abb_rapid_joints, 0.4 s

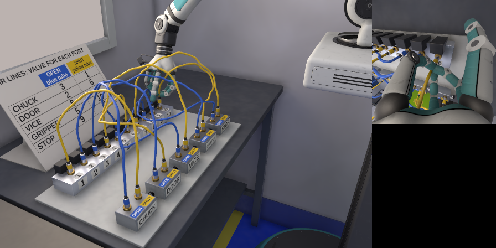R joints -2 57 81 27 46 126, 674 100 954, -2 33 -94, -81 -56 -17, 0, tips 0 -7 133, 89 -29 145, 4 3 131, -6 9 133, -89 -29 145. Torso joints 840. Base. Camera 51 1040 1442, 42 -77 -47, -88 -47 -1
MoveAbsJ [-1.5,57.2,80.6,27.0,46.4,125.6], vmax, fine, tool0;
g_MoveTo 0.0;
Set_thumb [0.0,-7.1,133.0];
Set_index [89.0,-29.0,144.9];
Set_middle [3.8,3.1,130.7];
Set_ring [-6.0,8.5,132.9];
Set_little [-89.0,-28.9,144.9];
Set_torso [840.5];
Set_base [0.0,0.0,0.0];

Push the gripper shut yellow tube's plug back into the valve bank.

MoveAbsJ [-1.6,57.7,80.4,27.0,46.1,125.6], vmax, fine, tool0;
Set_thumb [0.0,8.3,117.3];
Set_index [89.6,-28.8,145.0];
Set_middle [-3.5,-5.1,120.5];
Set_ring [3.7,-5.2,119.4];
Set_little [-89.6,-28.8,145.1];
